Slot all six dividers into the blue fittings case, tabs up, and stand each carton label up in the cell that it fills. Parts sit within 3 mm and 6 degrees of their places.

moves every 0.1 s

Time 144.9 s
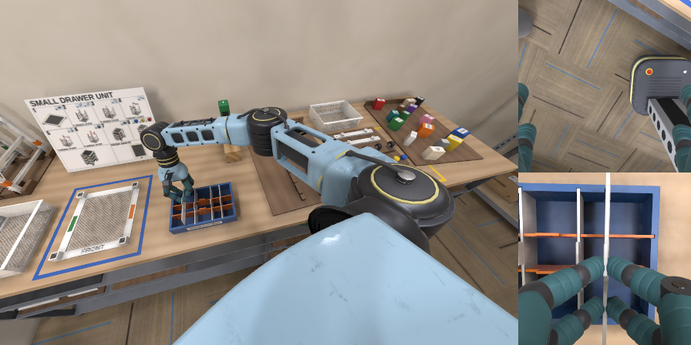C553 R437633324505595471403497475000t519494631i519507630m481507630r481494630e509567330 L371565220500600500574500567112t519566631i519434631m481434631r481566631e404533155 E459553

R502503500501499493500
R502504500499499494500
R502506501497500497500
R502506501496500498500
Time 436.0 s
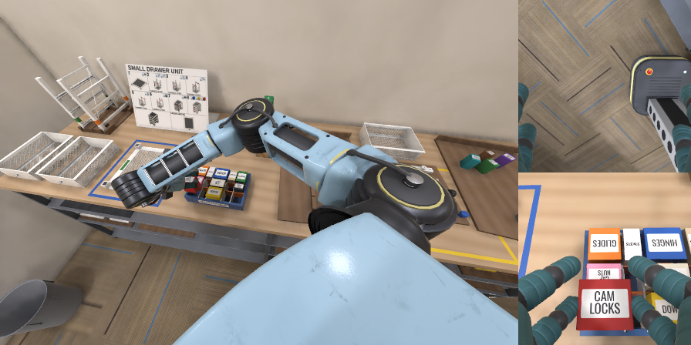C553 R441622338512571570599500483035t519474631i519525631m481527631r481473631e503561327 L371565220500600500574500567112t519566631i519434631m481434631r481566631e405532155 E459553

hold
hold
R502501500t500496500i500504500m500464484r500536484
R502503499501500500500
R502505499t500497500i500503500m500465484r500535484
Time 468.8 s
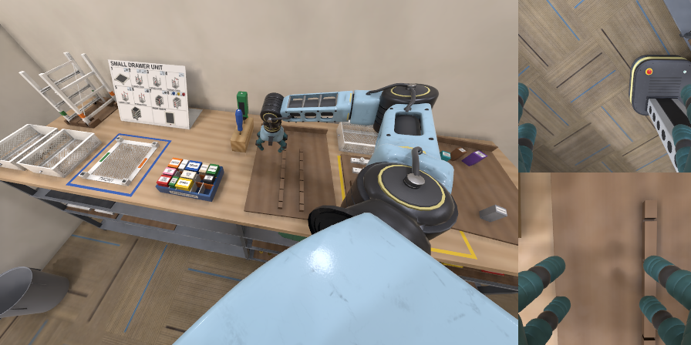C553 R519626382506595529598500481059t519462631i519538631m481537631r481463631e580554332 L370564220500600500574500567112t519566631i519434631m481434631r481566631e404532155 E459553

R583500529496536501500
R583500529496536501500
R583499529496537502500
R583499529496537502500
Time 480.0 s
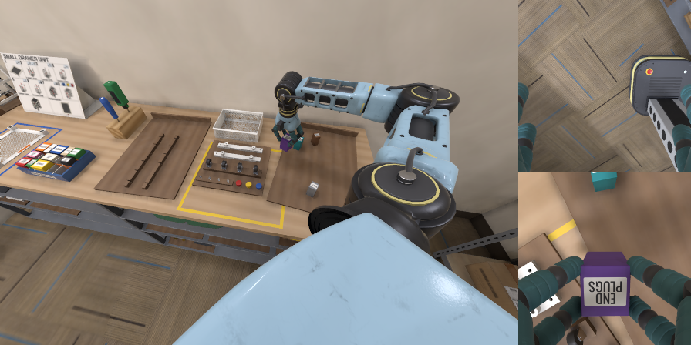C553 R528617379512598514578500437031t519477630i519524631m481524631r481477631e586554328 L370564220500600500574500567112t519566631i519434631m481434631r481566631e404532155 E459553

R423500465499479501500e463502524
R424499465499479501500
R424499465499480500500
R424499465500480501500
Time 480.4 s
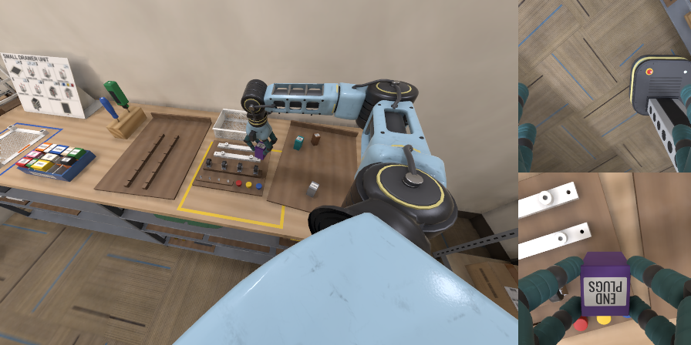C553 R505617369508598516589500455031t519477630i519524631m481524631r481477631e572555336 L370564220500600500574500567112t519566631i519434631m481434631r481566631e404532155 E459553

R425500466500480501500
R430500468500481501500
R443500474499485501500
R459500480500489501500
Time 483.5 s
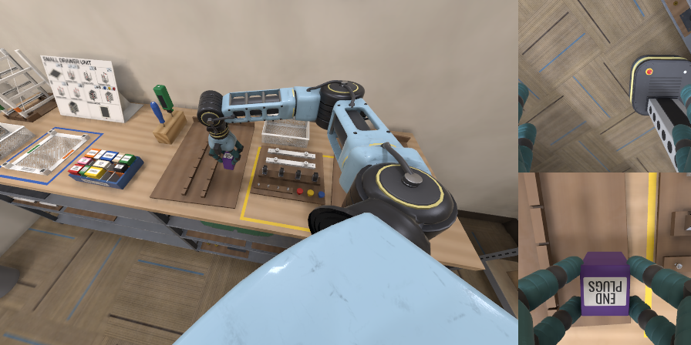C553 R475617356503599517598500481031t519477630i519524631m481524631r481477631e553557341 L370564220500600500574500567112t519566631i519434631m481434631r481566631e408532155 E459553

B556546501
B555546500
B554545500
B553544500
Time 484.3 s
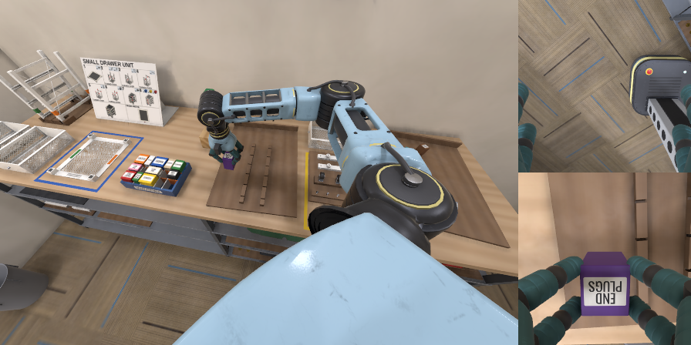C553 R475617356503599517598500481031t519477630i519524631m481524631r481477631e550557342 L371565220501600500574500567112t519566631i519434631m481434631r481566631e405532155 E459553

B536530500
B532526500
B527522500
B521518500
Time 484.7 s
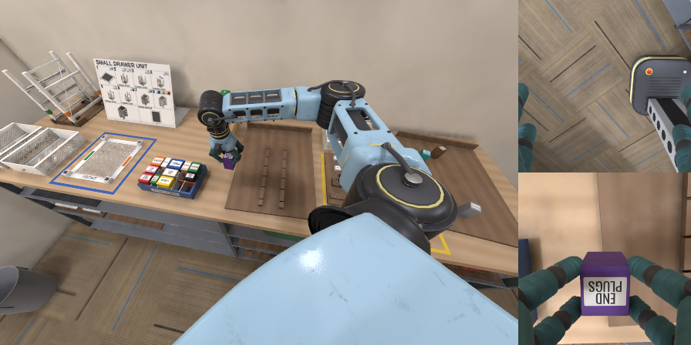C553 R476617356503599517598500481031t519477630i519524631m481524631r481477631e552557341 L371565220501600500574500567112t519566631i519434631m481434631r481566631e407532155 E459553

B515513500
B510508500
hold
hold
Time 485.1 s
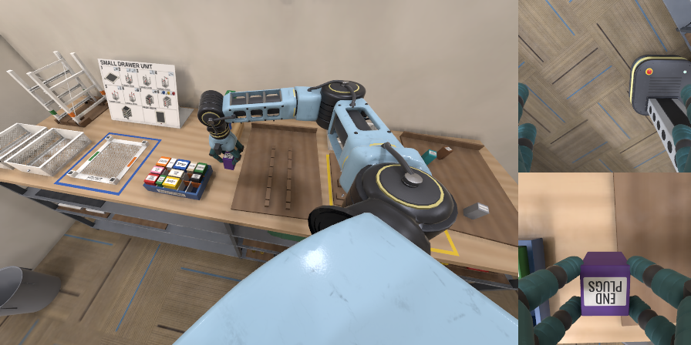C553 R476617356503599517598500481031t519477630i519524631m481524631r481477631e551557342 L371565220501600500574500567112t519566631i519434631m481434631r481566631e405532155 E459553

hold
hold
hold
hold
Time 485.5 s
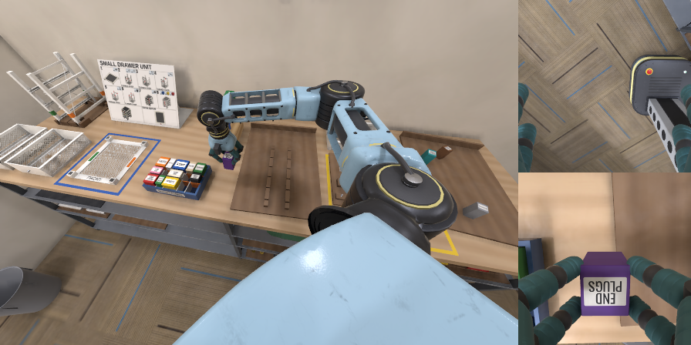C553 R475617356503599517598500481031t519477630i519524631m481524631r481477631e549557342 L370564220500600500574500567112t519566631i519434631m481434631r481566631e404532155 E459553

hold
hold
hold
R492499495
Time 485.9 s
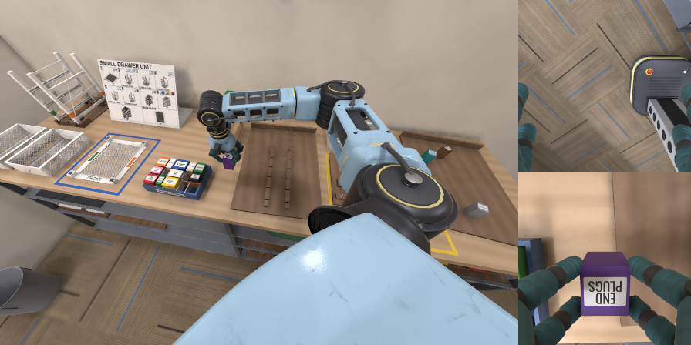C553 R475617356503599517598500481031t519477630i519524631m481524631r481477631e549557342 L370564220500600500574500567112t519566631i519434631m481434631r481566631e404532155 E459553

R480499491
R464499483
R451499477
R441499472
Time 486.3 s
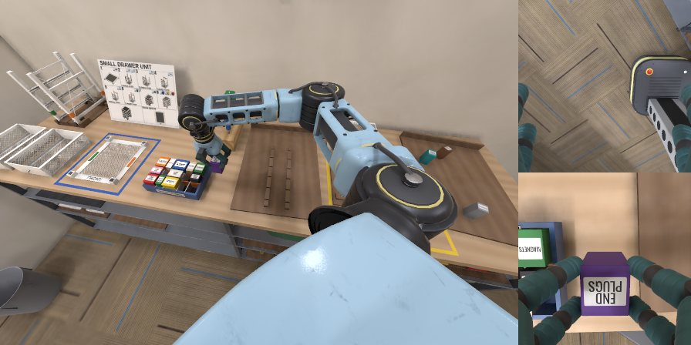C553 R462617350504599517598500481031t519477630i519524631m481524631r481477631e539558342 L370564220500600500574500567112t519566631i519434631m481434631r481566631e404532155 E459553

R437501470
R438507471
R445514474i500475490
R461520481
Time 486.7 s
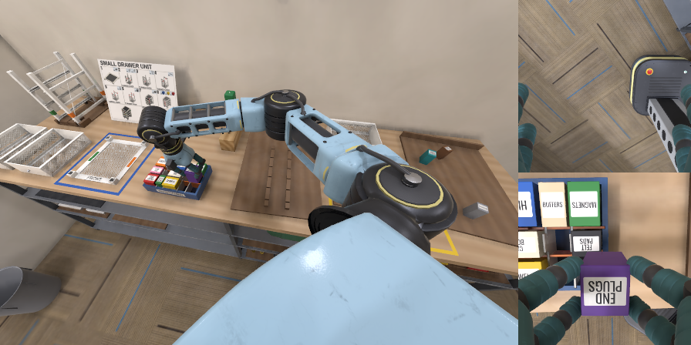C553 R442620341504599517598499481031t519477630i519524631m481524631r481477631e519560336 L370565220500600500574500567112t519566631i519434631m481434631r481566631e405532155 E459553

R478521488
R492515495
R498508498
R501502500
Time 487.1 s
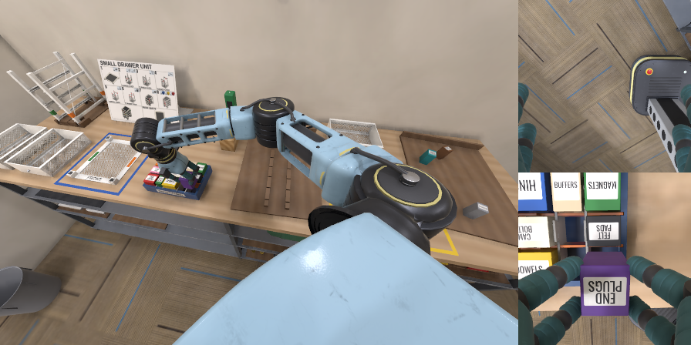C553 R438625339504599517598500481031t519477630i519524631m481524631r481477631e512563333 L371564220500600500574500567112t519566631i519434631m481434631r481566631e405532155 E459553

hold
hold
hold
R501502500500499500500
R501504500
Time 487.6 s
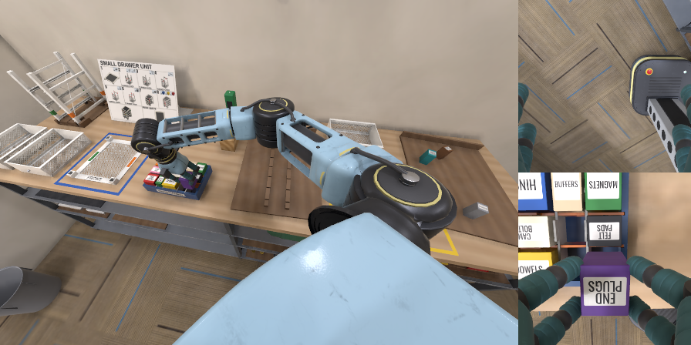C553 R438626339503598517598500481031t519477630i519524631m481524631r481477631e513563333 L371564220500600500574500567112t519566631i519434631m481434631r481566631e405532155 E459553

R501506499
R501506499
R502506499
R502507500
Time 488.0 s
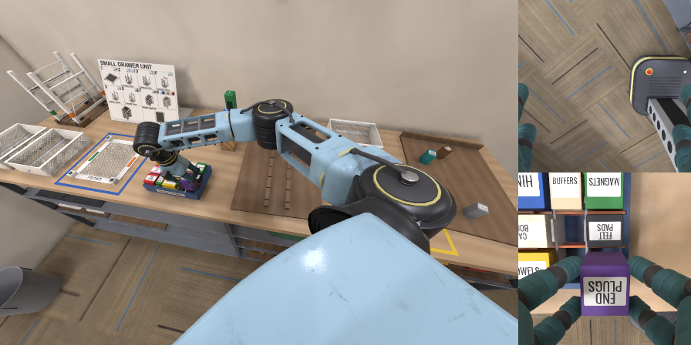C553 R438628339503598517598500482031t519477630i519524631m481524631r481477631e512564333 L371564220500600500574500567112t519566631i519434631m481434631r481566631e405532155 E459553

R502507500
R501507500
R501506500
R501506500
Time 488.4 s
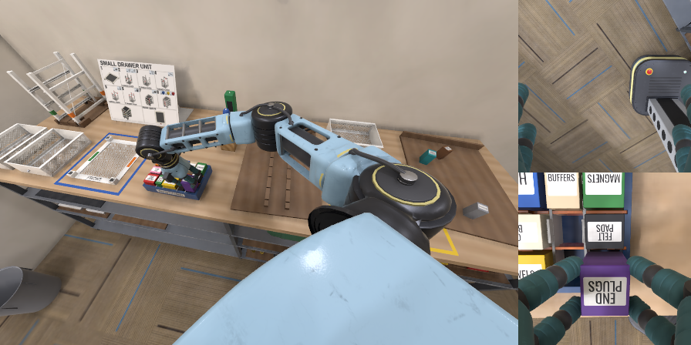C553 R438631339503599517598500482031t519477630i519524631m481524631r481477631e512565332 L371564220500600500574500567112t519566631i519434631m481434631r481566631e405532155 E459553

R502506500
R502506500
R502506499
R501507499
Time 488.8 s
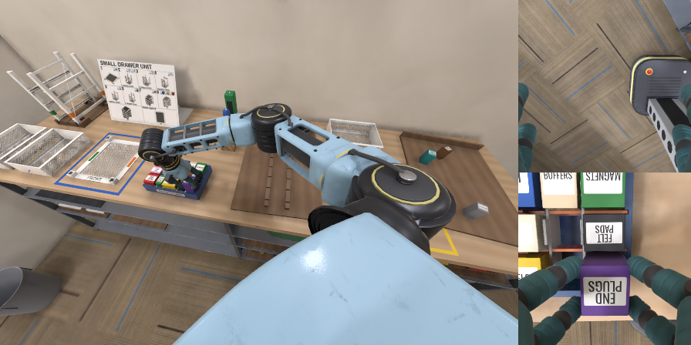C553 R438633339503598517598500482031t519477630i519524631m481524631r481477631e512566332 L371564220500600500574500567112t519566631i519434631m481434631r481566631e405532155 E459553

R501507499
R501507500
R502506500
R502506500
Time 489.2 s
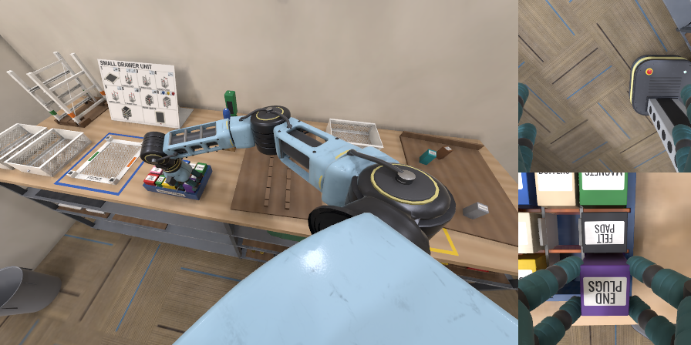C553 R438636339503598517598500482031t519477630i519524631m481524631r481477631e512567331 L371564220500600500574500567112t519566631i519434631m481434631r481566631e405532155 E459553

R502506500
R501506500
R501506500
hold
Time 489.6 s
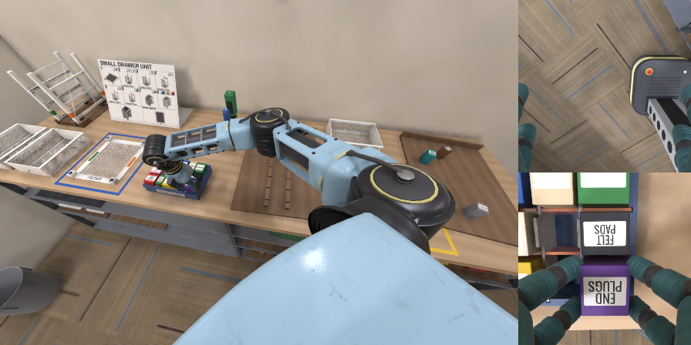C553 R438638339503599517598500481031t519477630i519524631m481524631r481477631e511568331 L371564220500600500574500567112t519566631i519434631m481434631r481566631e405532155 E459553

R502502500
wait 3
Rt500507498i500487496m500487496r500512496
Rt500501500i500501500m500501500r500501500
Rt500498500i500502500m500502500r500498500
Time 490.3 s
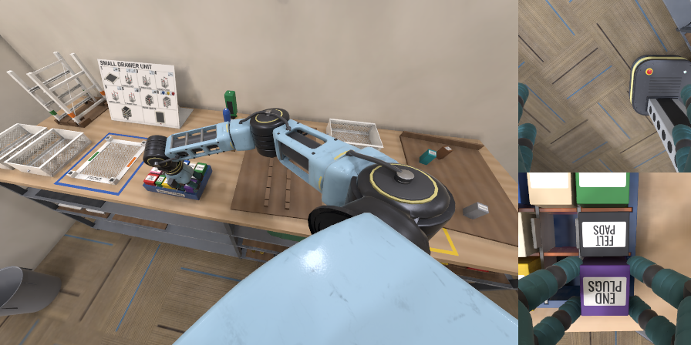C553 R438639339503598517598500482032t519476631i519525631m481524631r481476631e511568331 L371564220500600500574500567112t519566631i519434631m481434631r481566631e405532155 E459553

Rt500496500i500504500m500504500r500496500
Rt500489500i500509500m500510500r500489500
Rt500489500i500510500m500510500r500489500
Rt500492500i500507500m500508500r500492500
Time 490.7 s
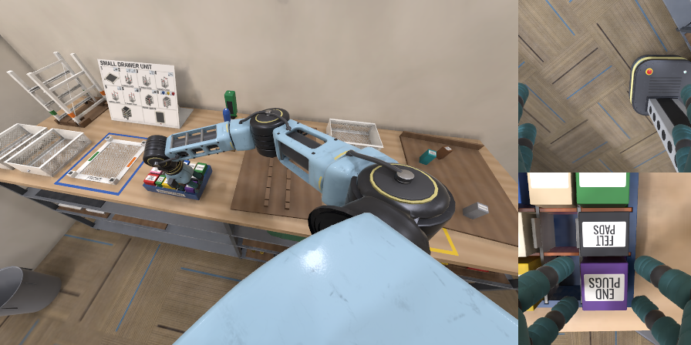C553 R438639339503598517598500482049t519467631i519532631m481532631r481468631e511568331 L371564220500600500574500567112t519566631i519434631m481434631r481566631e405532155 E459553

Rt500497500m500503500
Rr500499500
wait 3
R501499500
R501498500
R501491500
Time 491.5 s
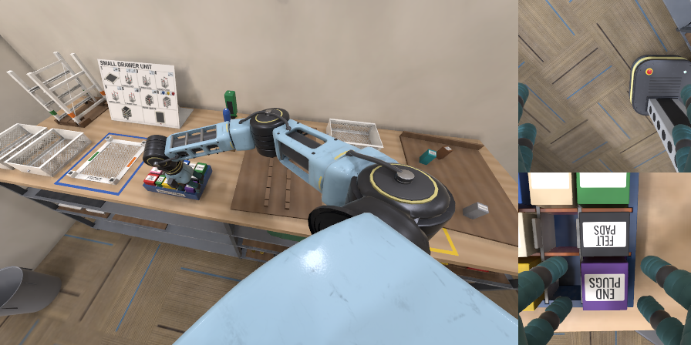C553 R438638339503598517598500482055t519464631i519535631m481535631r481464631e511568331 L371564220500600500574500567112t519566631i519434631m481434631r481566631e405532155 E459553

R502480500
R514470505500502500500
R534464513501506499500
R556468522503511499500
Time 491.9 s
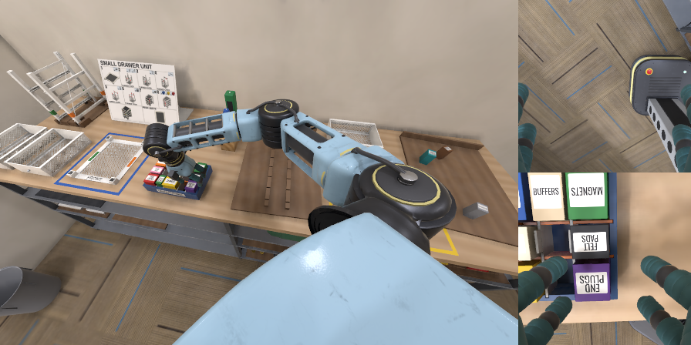C553 R444629342504598518598500478055t519464631i519535631m481535631r481464631e516565334 L371565220501600500574499567112t519566631i519434631m481434631r481566631e405532155 E459553

R571479528504514498500
R579490531504515498500
R582496532503515497500
R582499533503516497500
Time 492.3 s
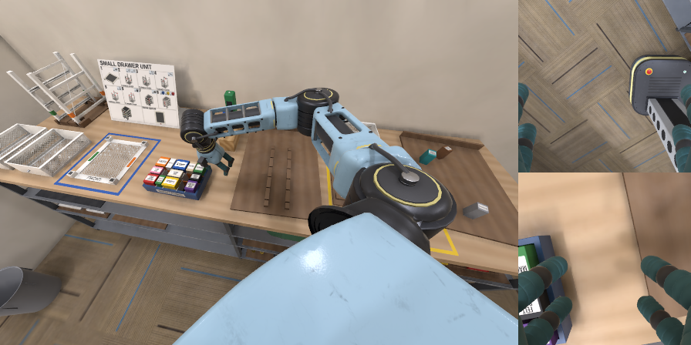C553 R469625352508597522592501462055t519464631i519535631m481535631r481464631e538561341 L370564220500600500574499567112t519566631i519434631m481434631r481566631e404532155 E459553

R583500533504516497500
R583500533504516497500
R583500532504516497500
R583500532503516496500
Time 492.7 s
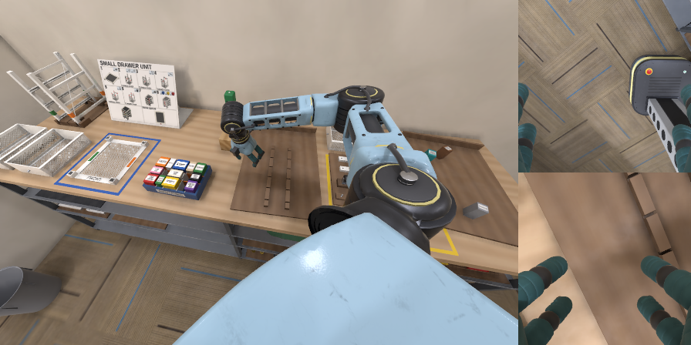C553 R497625364515596524584501446055t519464631i519535631m481535631r481464631e561559340 L370564220500600500574500567112t519566631i519434631m481434631r481566631e404532155 E459553

R582500533503516496500
R582500533503516496500
R582500533504516496500
R582500532504516496500
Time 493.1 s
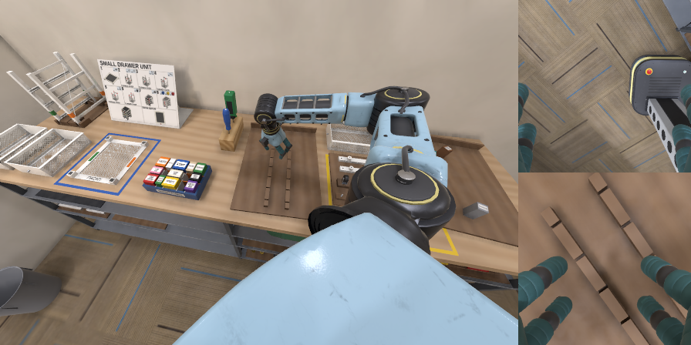C553 R520625374522595524574500433055t519464631i519535631m481535631r481464631e578557333 L370564220500600500574500567112t519566631i519434631m481434631r481566631e404532155 E459553

R582500532504516496500
R582500533503516496500
R582499533503516495500
R581499533503515495500
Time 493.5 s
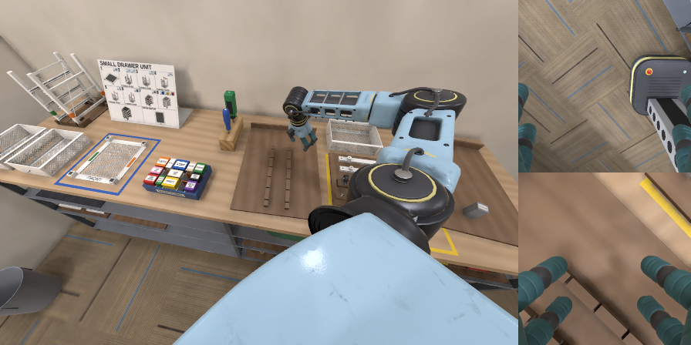C553 R551625387531592522558500419055t519464631i519535631m481535631r481464631e588554326 L370564220500600500574500567112t519566631i519434631m481434631r481566631e404532155 E459553

R581499532503515495500
R581499532503515495500
R581499532503516495500
R581499532503516495500
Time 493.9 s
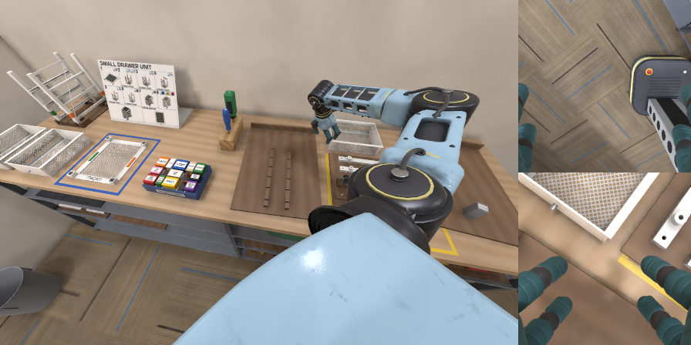C553 R579625398539590518542499409055t519464631i519535631m481535631r481464631e591553324 L370564220500600500574500567112t519566631i519434631m481434631r481566631e404532155 E459553

R579499532503515495500
R570500528503513496500
R554500522503510496500
R535500514502507497500
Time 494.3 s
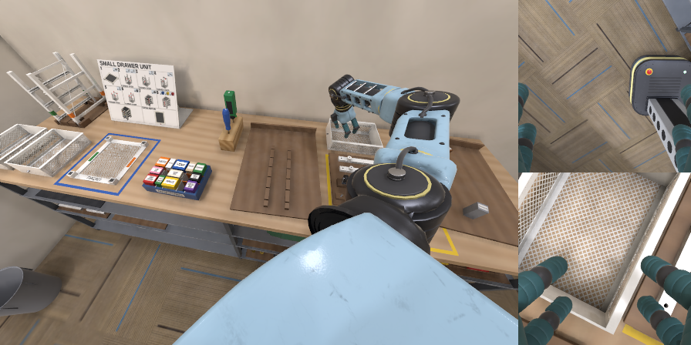C553 R601625407545588513528499404055t519464631i519535631m481535631r481464631e587555327 L370564220500600500574500567112t519566631i519434631m481434631r481566631e404532155 E459553

R518499507
hold
hold
hold
hold
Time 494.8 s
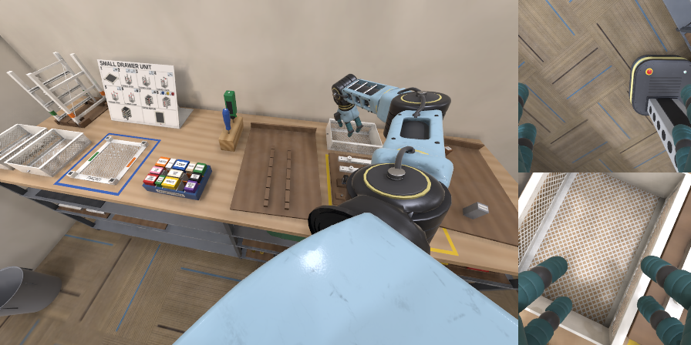C553 R604625409547588513526500404055t519464631i519535631m481535631r481464631e585556328 L370564220500600500574500567112t519566631i519434631m481434631r481566631e404532155 E459553

hold
hold
R499499498
hold
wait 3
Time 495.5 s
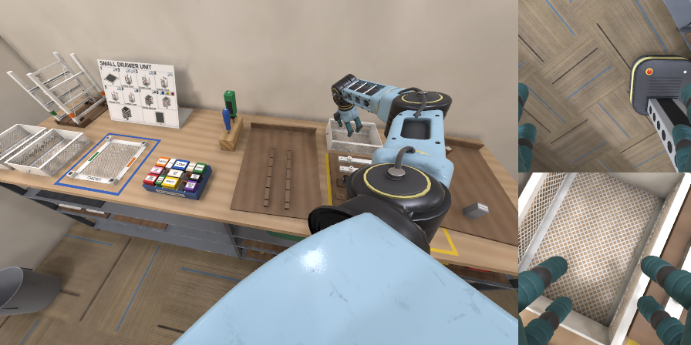C553 R604625409547587513527500404055t519464631i519535631m481535631r481464631e586556328 L370564220500600500574500567112t519566631i519434631m481434631r481566631e404532155 E459553

B496497500
B490492500
R502500499 B483486500
B476481500
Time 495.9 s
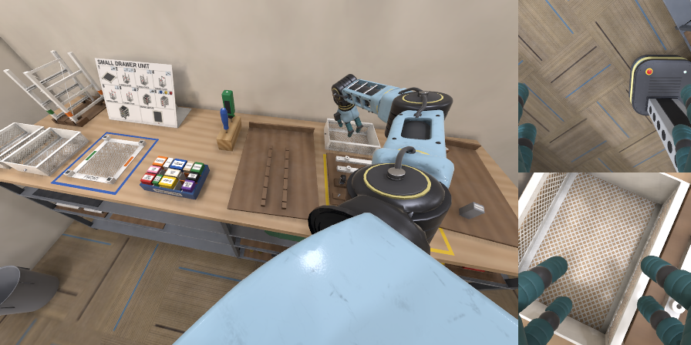C553 R605625408547587513527500404055t519464631i519535631m481535631r481464631e589556328 L371565220501600500574499567112t519566631i519434631m481434631r481566631e407532154 E459553

B470475499
B464471499
B459467500
B454463500
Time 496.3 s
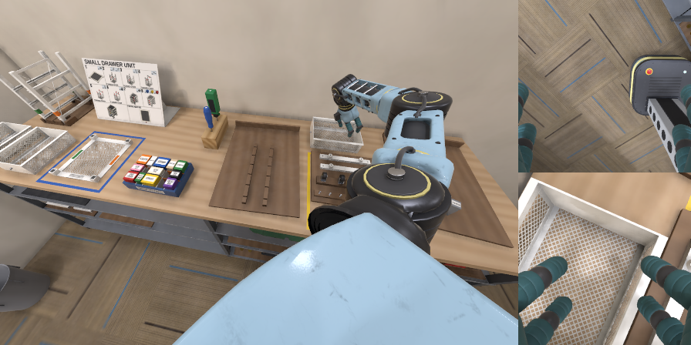C553 R604625409547587513527500404055t519464631i519535631m481535631r481464631e586556328 L370564220500600500574500567112t519566631i519434631m481434631r481566631e404532155 E459553

B450460499
B448458499
B446456499
B445456500
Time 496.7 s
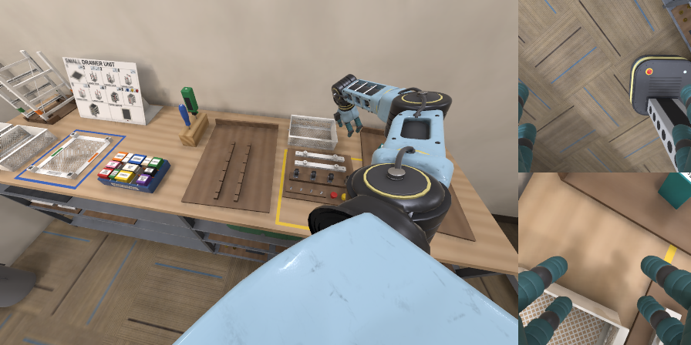C553 R604625409547587513527500404055t519464631i519535631m481535631r481464631e586556328 L370564220500600500574500567112t519566631i519434631m481434631r481566631e404532155 E459553

B446456500
B447457499
B449458499
B452461499
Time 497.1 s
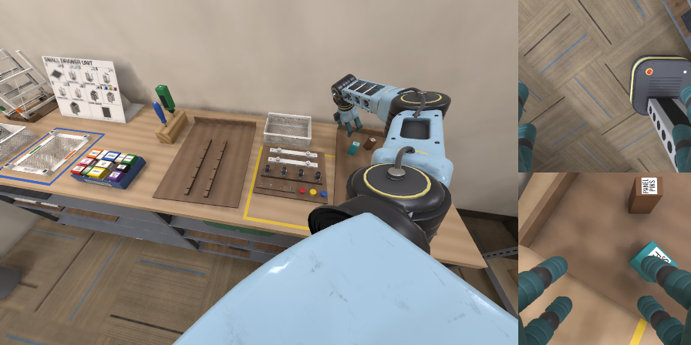C553 R604625409547588513527500404055t519464631i519535631m481535631r481464631e585556328 L370564220500600500574500567112t519566631i519434631m481434631r481566631e404532155 E459553

B455464500
B460468500
B466472500
B471477499
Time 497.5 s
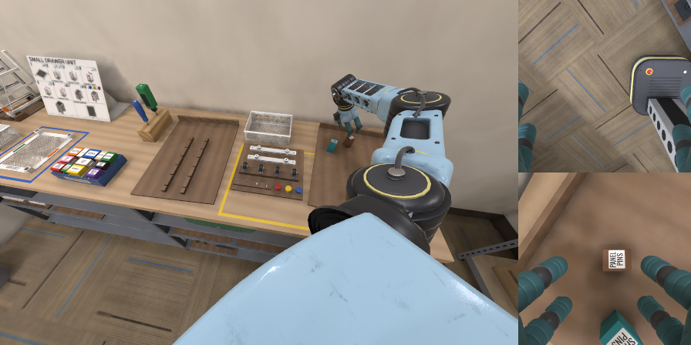C553 R603625409547588513527500404055t519464631i519535631m481535631r481464631e587556328 L370564220500600500574500567112t519566631i519434631m481434631r481566631e405532155 E458553

B477482499
B485488500
B492494500
hold
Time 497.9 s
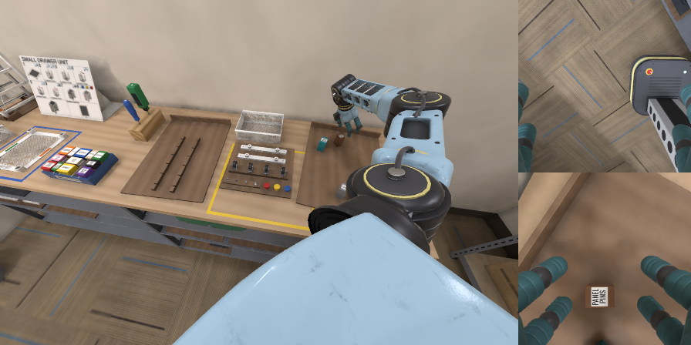C553 R603625409546588513527500404055t519464631i519535631m481535631r481464631e584556329 L370564220500600500574500567112t519566631i519434631m481434631r481566631e402532155 E458553

hold
hold
hold
hold
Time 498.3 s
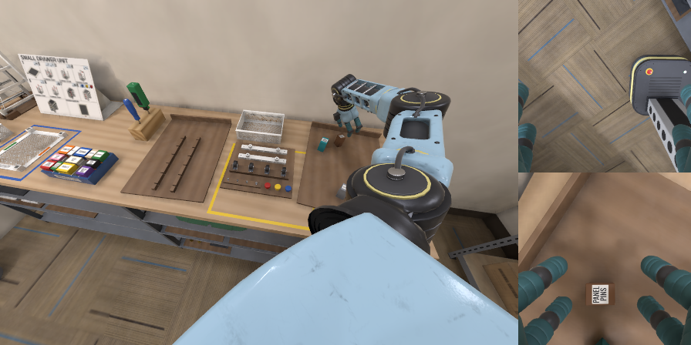C553 R604625409547587513527500404055t519464631i519535631m481535631r481464631e586556328 L370564220500600500574500567112t519566631i519434631m481434631r481566631e404532155 E459553

hold
hold
hold
R500505501t500505500i500495500m500495500r500505500
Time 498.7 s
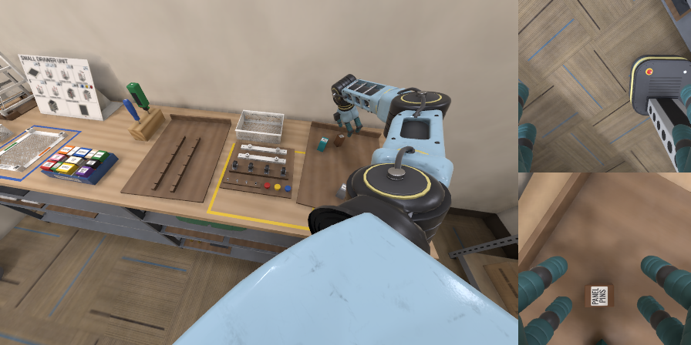C553 R604625409547587513527500404055t519464631i519535631m481535631r481464631e585556328 L370564220500600500574500567112t519566631i519434631m481434631r481566631e404532155 E459553

R500512503
R501522504t500505500i500495500m500495500r500505500
R500527503i500496500m500496500r500504500
R500526502t500508499i500488498m500488498r500512498
